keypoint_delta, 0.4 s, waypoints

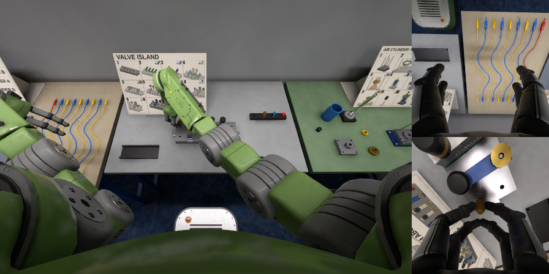R -140 690 456, -1 100 0, -49 0 -87, 12, tips 18 -14 146, 18 14 146, -18 4 146, -18 -6 146. L -572 512 304, 0 100 0, -100 0 0, 126, tips 18 74 147, 18 -74 147, -18 -74 147, -18 74 147. Base. Head 0 62. Camera 764, 0 88 47, 100 0 0

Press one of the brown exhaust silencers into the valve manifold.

R500509500494501490505501510t500517492i500476488m500477487r500522487 L500500500 B500500500 E500500
